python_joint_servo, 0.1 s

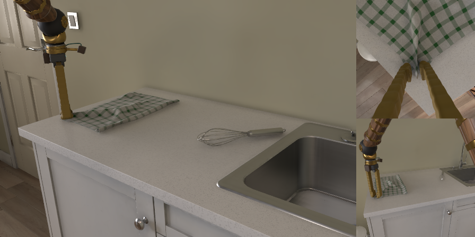R joints -29 26 101 0 53 60, 733 400 938, 0 1 -100, -52 -86 -1, 21. Camera 24 -800 1377, 69 64 -34, 66 -75 -5
arm.servo_j([-0.510, 0.448, 1.762, 0.005, 0.928, 1.050])
arm.gripper.move(0.021)

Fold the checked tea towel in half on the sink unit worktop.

arm.servo_j([-0.508, 0.441, 1.752, 0.005, 0.945, 1.049])
arm.gripper.move(0.060)
